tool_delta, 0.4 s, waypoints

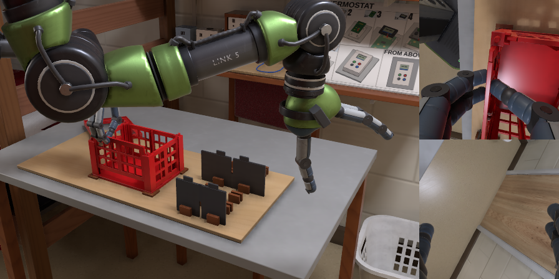R 219 347 687, 59 80 13, 78 -60 17, 126, tips 0 -75 146, 12 74 147, -12 74 147. L -273 485 1092, -7 98 -17, 51 19 84, 0, tips 0 8 144, 12 -8 147, -12 -8 147. Base. Camera 626, -1 41 91, 100 1 0

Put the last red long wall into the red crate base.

R500500500i500500500m500500500 L500504521499500500501t500502500i500498500m500498500 B500500500
